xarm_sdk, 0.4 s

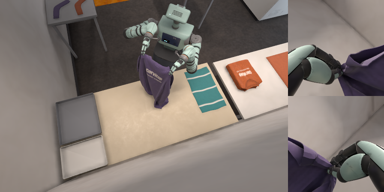R 551 -104 584, 69 1 -72, 72 1 69, 0, tips 15 37 103, 19 48 106, 5 44 104. L 617 141 580, 67 -15 -73, -71 15 -69, 0, tips 15 -43 102, 19 -50 107, 7 -43 104. Base. Camera 1140 145 1430, -32 -12 -94, -41 91 3
right.set_servo_cartesian([551.4, -103.6, 584.2, 136.4, -0.1, 91.1])
right.set_gripper_position(0)
right.move_thumb(15.2, 37.5, 103.0)
right.move_index(19.3, 48.1, 106.0)
right.move_middle(5.3, 43.9, 104.2)
left.set_servo_cartesian([616.7, 141.2, 580.4, -136.7, -0.2, -102.2])
left.set_gripper_position(0)
left.move_thumb(15.0, -42.7, 101.6)
left.move_index(19.0, -50.5, 106.8)
left.move_middle(6.5, -43.2, 104.3)
base.move(0.0, 0.0, 0.0)

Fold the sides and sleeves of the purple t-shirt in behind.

right.set_servo_cartesian([542.4, -117.3, 591.5, 137.4, 0.0, 92.9])
right.move_thumb(17.9, 66.3, 85.5)
right.move_index(15.9, 23.6, 92.6)
right.move_middle(4.5, 35.3, 99.6)
left.set_servo_cartesian([581.8, 133.1, 590.1, -137.4, -0.2, -99.8])
left.move_thumb(16.9, -67.2, 85.8)
left.move_index(16.1, -22.9, 92.5)
left.move_middle(4.6, -34.1, 98.4)
base.move(-0.1, 0.1, 0.0)
